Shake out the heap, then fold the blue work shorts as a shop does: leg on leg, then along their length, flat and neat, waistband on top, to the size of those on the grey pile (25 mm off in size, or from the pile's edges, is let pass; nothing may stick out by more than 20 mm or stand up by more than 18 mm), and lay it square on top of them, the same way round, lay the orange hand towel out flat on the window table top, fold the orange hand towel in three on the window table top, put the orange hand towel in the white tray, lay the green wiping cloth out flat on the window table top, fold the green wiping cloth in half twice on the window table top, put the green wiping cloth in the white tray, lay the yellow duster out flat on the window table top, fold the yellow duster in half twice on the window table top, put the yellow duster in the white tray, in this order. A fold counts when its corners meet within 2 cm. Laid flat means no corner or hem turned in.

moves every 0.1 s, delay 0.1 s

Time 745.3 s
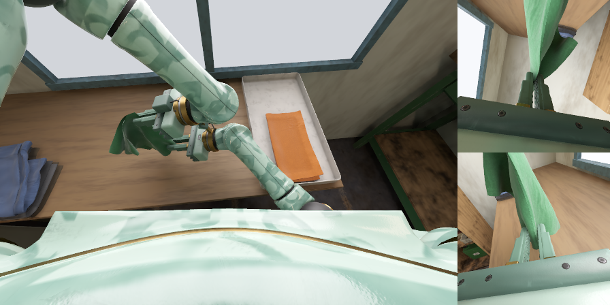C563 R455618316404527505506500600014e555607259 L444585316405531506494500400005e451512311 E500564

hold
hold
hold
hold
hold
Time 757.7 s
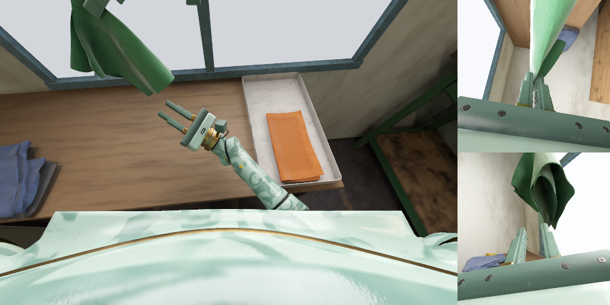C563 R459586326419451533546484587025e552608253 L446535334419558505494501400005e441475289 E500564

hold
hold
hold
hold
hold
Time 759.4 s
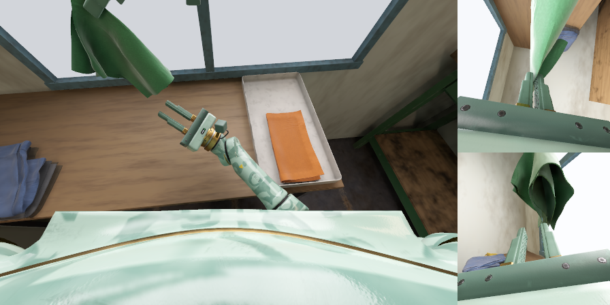C563 R459586326419451533546484587025e552608253 L446535334419558505494501400005e441475289 E500564

hold
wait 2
Re504500503
Re508500507
L501500500
R499500501 L501501499e504498498
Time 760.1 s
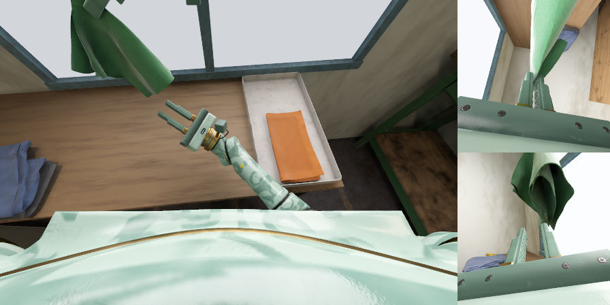C563 R459586326419451533546484587025e553608255 L446535334419558505494501400005e441475289 E500564

R497500501 L502501497500499500500
R495500503 L503501497
R493501505 L504502497e507498498
R492500507 L505504497
R492497506 L506504497e511497496
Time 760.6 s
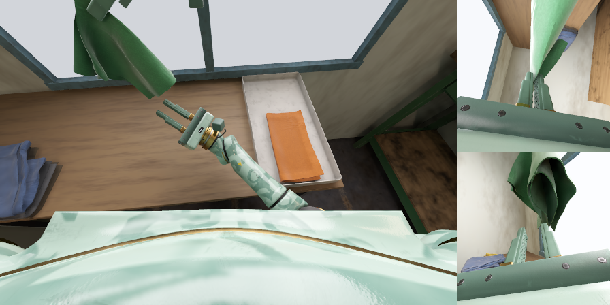C563 R457587327419451533546484587025e551607256 L448536333419558504495501400005e444474288 E500564

R491494504 L506503497e513496494
R491494503e497497509 L505501498e512496494
R491493502 L503501498
R492492501 Le505497496
R494492501e500498506
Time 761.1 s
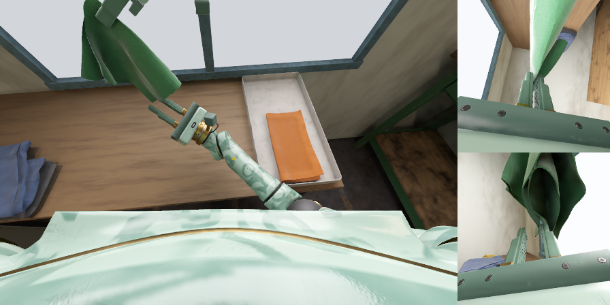C563 R452584330419451533546484587025e548605260 L450538332419558504495501400005e449473286 E500564

R497495500
R499498500 L501500499
hold
hold
hold
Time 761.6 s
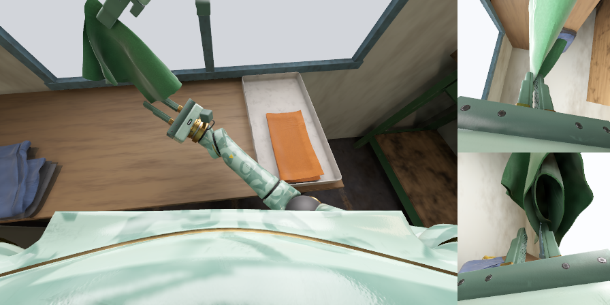C563 R450582330419451533546484587025e548605262 L450538332419558505495501400005e450472285 E500564

hold
hold
hold
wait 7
R500499499500500500491
hold
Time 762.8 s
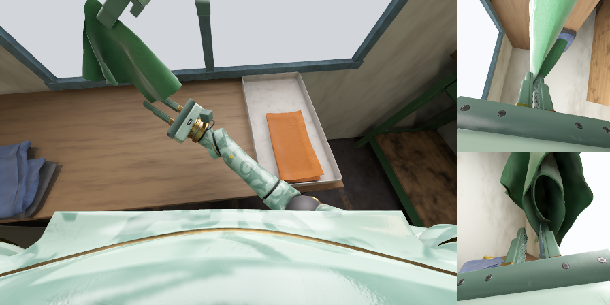C563 R450582330419451533546484587025e548605262 L450538332419558504495501400005e450472285 E500564

hold
hold
R500500500500500500493
hold
R500499500500500500495
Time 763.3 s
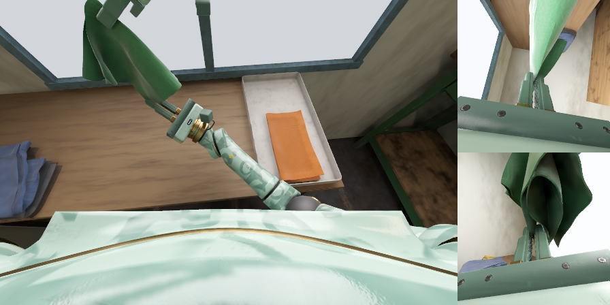C563 R450582330419451533546484587007e548605262 L450538332419558504495501400005e450472285 E500564

hold
hold
hold
hold
hold
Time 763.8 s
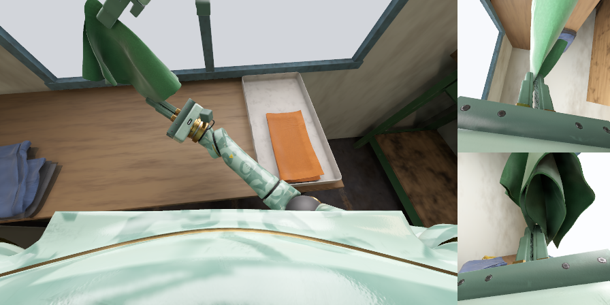C563 R450582330419451533546484587002e548605262 L450538332419558504495501400005e450472285 E500564

hold
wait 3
R502500500498498497500 L498501499500500498500
R505499500496497494500 L497503499500500495500e483501504
R509499500494495491500e529498516 L496506499500500492500e472504507
R511499500493493488500 L494508499499500490500e467507509
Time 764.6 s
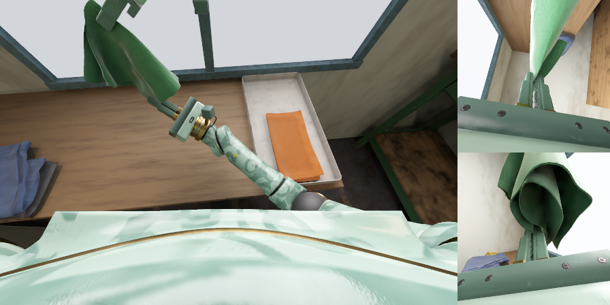C563 R452582330416457532542485589002e552605264 L450539332422562505495501400005e447473286 E500564

R511499500492493487500e544486534 L494508499499499489500e465509508
R512499500492493487500 L494508499500499489500
R512499500492492487500 L493508498500500489500
R512499500492492487500 L492508498499500489500
R512500500492493486500 L492508498499499489500
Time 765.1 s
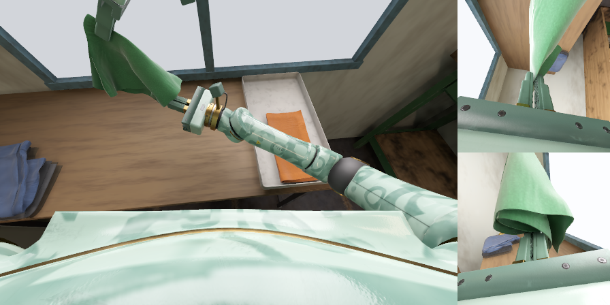C563 R458581330405483525527491596002e574595283 L446544331436577504496501400005e430476289 E500564

R512500500492493486500 L493508499500499489500
R512500500493493486500 L494509499500499489500
R512499500494493486500 L494510498500499489500
R511497501497494484500 L495513498500499488500
R510496501500496483500 L496515498500498488500
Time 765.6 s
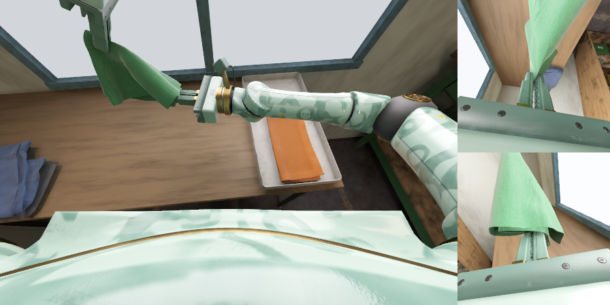C563 R465581331402510515515498599002e587566303 L443549331453588503498502400005e415481288 E500564

R510496501502497483500 L496516499500497488500
R511496501503497483500 L496515499501496487500
R510496501503497482500 L496516499501497487500
R510495500503497482500 L496516499501497487500
R510495500503497483500 L496517499500497488500
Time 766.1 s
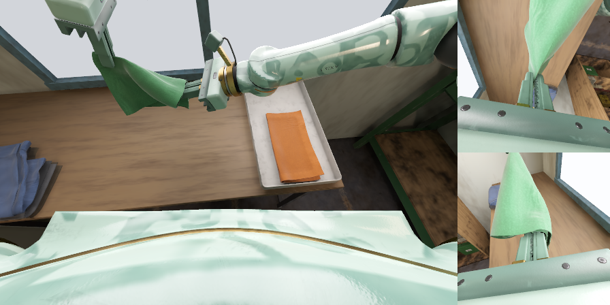C563 R471579332409539511508490599002e586530311 L441558330474597501504502400005e401490286 E500564

R510496500503496483500e478444493 L497516499500497488500
R510495500503496482500e480455492 L497515499501497488500
R510494501503497482500 L496515499501497487500
R511495502503499481500 L498515499501497487500
R510496501503500482500 L501515500501498488500
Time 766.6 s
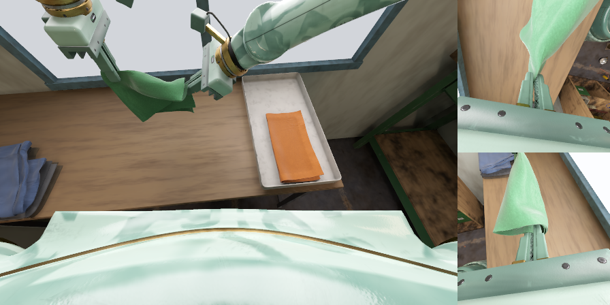C563 R477577333425565509498484599002e577504308 L439567330497600501510502401005e389501283 E500564

R507496500503500483500e477471487 L504515500501499488500
R507495501503501483500 L507516500502500487500
R507494500503501483500e478479487 L508517500502500487500
R507494499504501483500e480482488 L508517501502500488500
R507495500504501483500 L508518501501500488500
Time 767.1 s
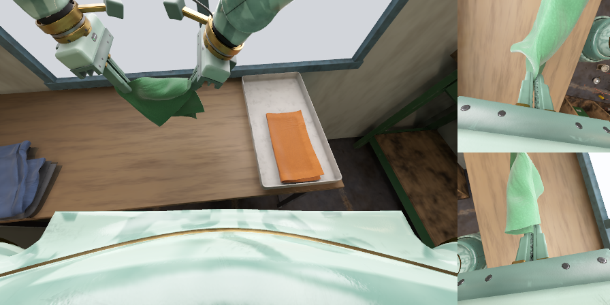C563 R482574333448584514493479598002e565488301 L442576331520598504512502401005e381512279 E500564

R508494501503502483500e481489492 L509517500501500487500
R508494500503502484500e484493494 L507516500502499487500
R507494500503501485500e484495495 L506514500502499488515
R505495499503501487500e485498496 L504511500501500491506
R503495500502501489500 L502508500501500494518
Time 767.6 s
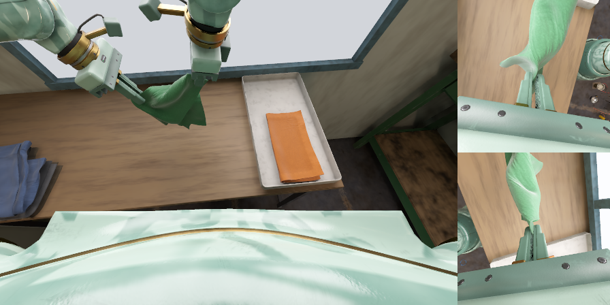C563 R485571334475595521489476596002e556483297 L446585331540591506512501401018e376522276 E500564

R501496500501501492500e489501498 L499505500501500496500
R500497500501501494500 L496504498501500496505
R501498499501502493500e491502500 L489506495501500494500
R502497500501502492500 L481508492501500492500
R503497500501502490500e489504500 L473510488501500489500
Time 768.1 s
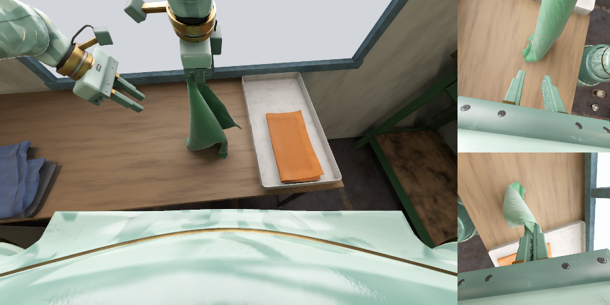C563 R486569333490597524488475596002e550483295 L443588330549587508512502401030e373526271 E500564

R503497499501503489500e488505501 L471511485501500487500
R503497499501503490500e488506502 L470512483501500487500
R504498500502503490500e488507502 L472512484501500488500
R504499500502502492500 L477510487501500490500
R502499500501501494500e492505501 L482506492501500493500
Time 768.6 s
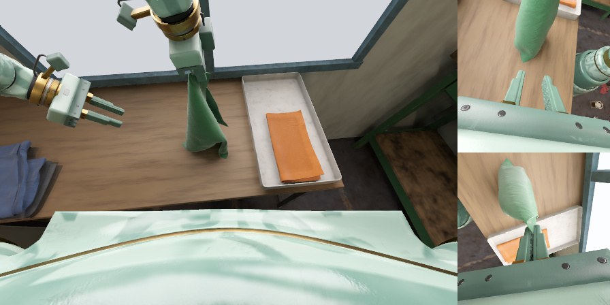C563 R488568334509596526488475596002e544486296 L428595322567573510513501401030e367533254 E500564

L490503496
L498501499500500499500
hold
hold
hold
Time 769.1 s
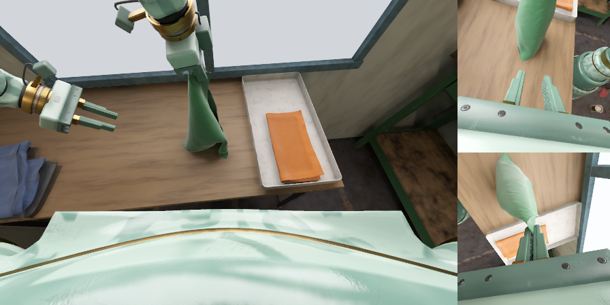C563 R488568334513596526488475596002e542487296 L424596321571570510513501401030e366534250 E500564

hold
hold
hold
hold
R500498500e501501502 L500500499
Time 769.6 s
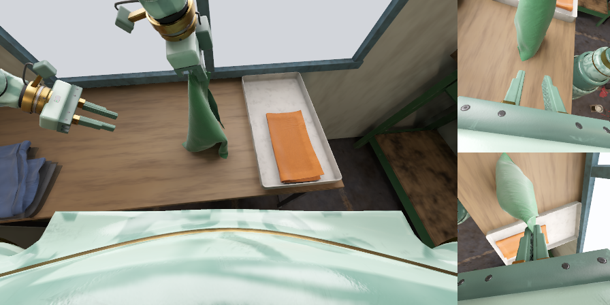C563 R488568334513596526488475596002e542487296 L424596321571570510513501401030e366534250 E500564

R500496500e503502505
R501493499e504501506
R501491499e504499505 Le501492504
R501489499e503497504 L500501499e502491504
R500486500e502494503 Le502489505
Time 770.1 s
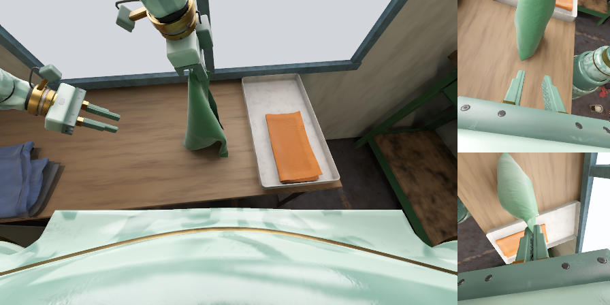C563 R488568334513596526488475596002e544490299 L424599322571570510513501401030e366535252 E500564

R500485500e502492502 Le502488506
R500483499e502490501 L500500500500500500500e503487506
R500481499e502489501 Le503486507
R501480500e502487501 Le503486507
R500480500e501487501 Le504485507
